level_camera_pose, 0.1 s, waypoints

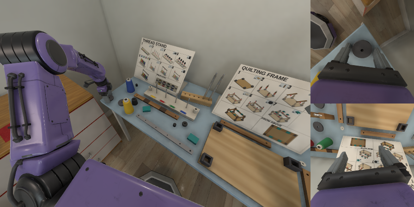R 578 280 193, 0 100 0, -95 0 32, 94. L -325 528 502, 0 100 0, -11 0 99, 68. Base. Camera 1341, 0 76 64, 100 0 0
R645570298500600500405500532094 L419632375500600500489500599068 B500500500

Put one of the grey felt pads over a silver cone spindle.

L419632375501600500489500599028
